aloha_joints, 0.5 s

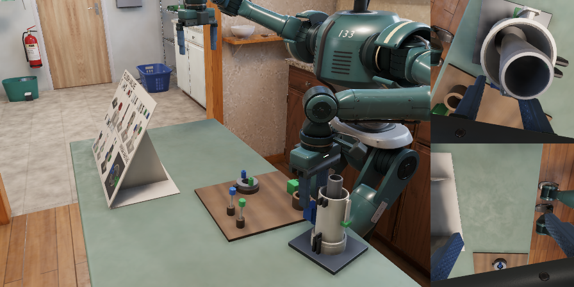R joints 119 42 -94 87 -69 106 -56, 473 -219 333, 0 1 -100, -97 -24 0, 110. L joints 83 70 -85 100 -93 89 137, 441 383 105, -1 0 -100, 96 30 -1, 44. Torso joints 380. Base. Camera 887 956 546, -34 -85 -40, -93 38 -3
[1.444, 1.228, -1.485, 1.751, -1.618, 1.553, 2.394, 0.40, 2.071, 0.726, -1.643, 1.517, -1.200, 1.841, -0.984, 1.00, 0.380, 0.000, 0.000, 0.000]

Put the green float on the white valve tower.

[1.451, 1.209, -1.458, 1.880, -1.607, 1.585, 2.046, 0.42, 2.071, 0.725, -1.643, 1.517, -1.199, 1.841, -0.984, 1.00, 0.380, 0.000, 0.000, 0.000]
